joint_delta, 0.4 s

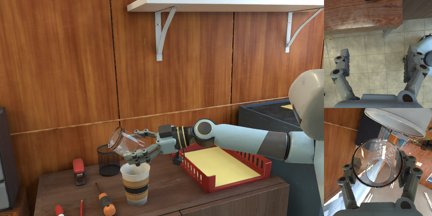R joints -4 33 103 75 -22 -66, 559 -324 180, 91 36 -18, -41 82 -40, 77. L joints 31 17 87 35 -98 133, 579 280 141, 29 -32 -90, -78 -62 -4, 104. Torso joints 499. Camera 155 296 489, 41 -88 -25, -91 -42 -3

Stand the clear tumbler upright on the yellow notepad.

R492499492580526430478 L500500500499500500500
